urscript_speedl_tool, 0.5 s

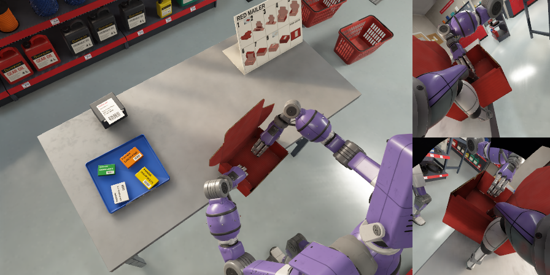R 344 1220 550, -3 100 -2, -72 -4 -70, 96, tips 15 -12 123, 21 104 125, 4 107 125, -12 107 122. L 197 1201 373, 10 99 10, -70 14 -70, 65, tips 15 -7 125, 21 -87 125, 5 -87 125, -12 -87 122. Base. Camera 1235, 5 90 43, 100 -6 0

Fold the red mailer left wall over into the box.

speedl(in_tool([0.000, 0.000, 0.000, 0.00, 0.00, 0.00]), a=5) # right
rq_move(0) # right
set_thumb([0.000, 0.000, 0.000]) # right
set_index([0.000, 0.000, 0.000]) # right
set_middle([0.000, 0.000, 0.000]) # right
set_ring([0.000, 0.000, 0.000]) # right
speedl(in_tool([0.001, 0.000, 0.000, 0.00, 0.00, 0.00]), a=5) # left
rq_move(98) # left
set_thumb([0.000, -0.014, 0.000]) # left
set_index([-0.001, -0.007, 0.000]) # left
set_middle([-0.002, -0.002, -0.001]) # left
set_ring([0.000, 0.002, 0.000]) # left
set_base([0.000, 0.000, 0.000])
